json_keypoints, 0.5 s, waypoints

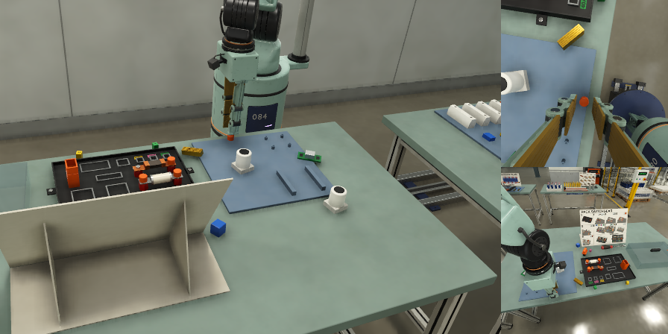R 438 -259 864, 0 -1 -100, -100 -1 0, 35. Base. Camera 1671 -789 1617, -74 37 -56, 38 92 10
{"arm": {"points": [437.7, -257.5, 983.7, 465.4, -258.4, 863.8, 410.8, -258.9, 863.6]}, "base": [0.0, 0.0, 0.000]}

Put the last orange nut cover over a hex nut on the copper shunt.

{"arm": {"points": [437.2, -260.0, 954.6, 465.3, -259.7, 834.8, 410.7, -259.6, 834.5]}, "base": [0.0, -0.1, 0.000]}
